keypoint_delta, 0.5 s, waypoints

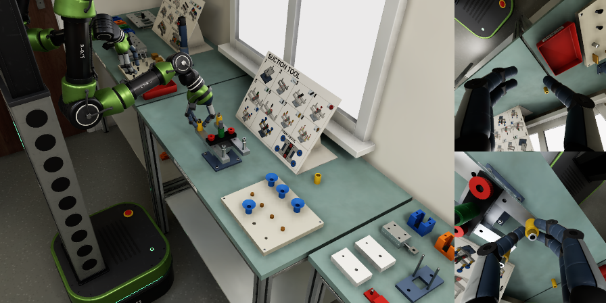R -101 847 1207, -3 100 1, -98 -3 19, 11, tips 0 -14 145, 12 14 146, -12 13 147. L -384 782 1511, 24 96 10, 17 -14 98, 42, tips 0 30 145, 12 -29 146, -12 -29 146. Base. Camera 970, 0 63 78, 100 1 0

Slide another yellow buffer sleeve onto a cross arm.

R501504500504499499495499500t500499500i500501500m500501499 L500500500501499504499501495t500500500i500501500m500501500 B500500500
